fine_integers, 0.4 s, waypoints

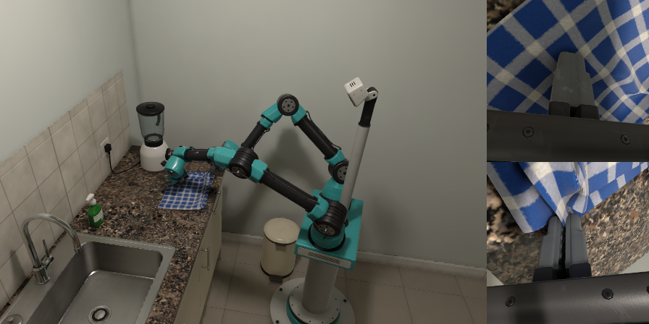R 714 -18 937, 53 10 -84, 83 16 54, 2. L 825 142 934, 15 -48 -86, -54 -77 34, 0. Camera 13 1561 2135, 26 -80 -55, -94 -34 5
71448,-1770,93707,17202,20909,6049,231,82454,14175,93358,25742,-7089,3883,0

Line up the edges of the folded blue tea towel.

71073,-1807,93719,16430,19954,7379,0,82464,14147,93313,25761,-7075,3893,0
